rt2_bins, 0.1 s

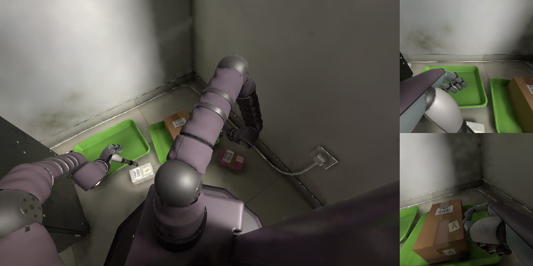R 46 -574 155, 68 21 -70, 26 -97 -4, 0, tips 35 89 106, 30 117 140, 6 32 67, -9 29 61, -21 30 56. L 379 -363 230, -41 -43 -81, -83 53 14, 114, tips 15 25 137, 21 -109 141, 5 -110 141, -13 -110 136, -28 -111 118. Camera -17 -69 1034, 10 -51 -86, -98 -19 0

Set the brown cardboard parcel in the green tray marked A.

0 129 123 132 136 122 123 255 128 128 128 128 128 128 128 128 128 128 128 128 128 128 128 115 116 128 123 139 136 0 128 128 128 128 128 128 128 128 128 128 128 128 128 128 128
